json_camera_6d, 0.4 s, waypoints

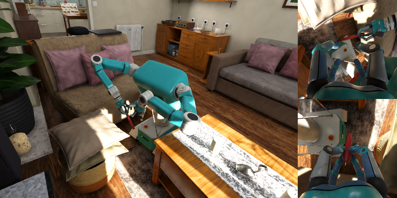R -190 116 1343, 43 84 33, -90 39 20, 15, tips 0 -14 121, 14 0 122, 0 14 122, -14 0 122. L -95 88 1129, -38 45 81, -81 -58 -5, 55, tips 0 34 124, 34 0 123, 0 -34 124, -34 0 123. Base. Camera 1271, 6 -85 -52
{"right": {"position": [-0.190, 0.116, 1.343], "rotation": [-0.043, 0.385, -0.922, -0.900, 0.386, 0.203], "gripper": 0.015, "thumb": [0.000, -0.014, 0.121], "index": [0.014, 0.000, 0.122], "middle": [0.000, 0.014, 0.122], "ring": [-0.014, 0.000, 0.122]}, "left": {"position": [-0.095, 0.088, 1.129], "rotation": [-0.445, 0.676, -0.588, -0.813, -0.580, -0.052], "gripper": 0.055, "thumb": [0.000, 0.034, 0.124], "index": [0.034, 0.000, 0.123], "middle": [0.000, -0.034, 0.124], "ring": [-0.034, 0.000, 0.123]}, "base": [0.000, 0.000, 0.000]}

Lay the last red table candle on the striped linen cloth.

{"right": {"position": [-0.186, 0.067, 1.259], "rotation": [-0.034, 0.176, -0.984, -0.818, 0.561, 0.129], "gripper": 0.000, "thumb": [-0.001, 0.006, 0.108], "index": [-0.013, -0.004, 0.103], "middle": [-0.003, -0.010, 0.106], "ring": [0.015, -0.004, 0.101]}, "left": {"position": [-0.106, 0.081, 1.149], "rotation": [-0.202, 0.798, -0.568, -0.858, -0.424, -0.290], "gripper": 0.055, "thumb": [0.000, 0.034, 0.124], "index": [0.034, 0.000, 0.123], "middle": [0.000, -0.035, 0.123], "ring": [-0.034, 0.000, 0.123]}, "base": [0.000, 0.000, 0.001]}
